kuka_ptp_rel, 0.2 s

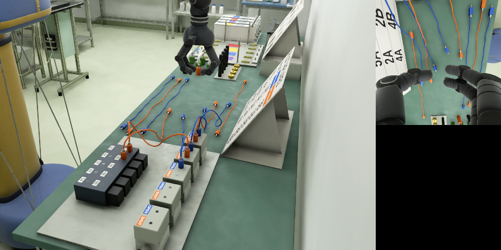R joints 101 17 -119 75 -67 17 -22, 917 -97 181, 0 1 -100, -99 17 1, 24, tips 0 -24 159, 15 23 160, -15 22 160. Torso joints 849. Camera 1176 -1233 622, -22 84 -49, 97 26 2

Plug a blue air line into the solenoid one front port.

PTP_REL {A1 -1.78, A2 -3.82, A3 -2.89, A4 -3.90, A5 3.29, A6 0.91, A7 -11.83}
GRIP(23.8)
SET_torso({t1 -1.1})
